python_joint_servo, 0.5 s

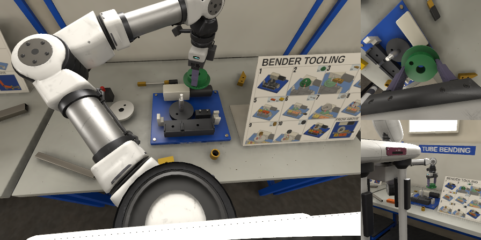R joints -45 107 78 110 70 95 45, 675 -97 151, 1 1 -100, 93 -38 1, 72. Torso joints 535. Base. Head -4 56. Camera 242 -5 514, 56 -4 -83, -7 -100 0
arm.servo_j([-0.792, 1.871, 1.354, 1.918, 1.226, 1.667, 0.785])
arm.gripper.move(0.072)
torso.move(0.535)
base.move(0.000, 0.000, 0.000)
head.move(-0.069, 0.979)

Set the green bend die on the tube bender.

arm.servo_j([-1.070, 1.919, 1.255, 2.149, 1.119, 1.632, 0.353])
arm.gripper.move(0.058)
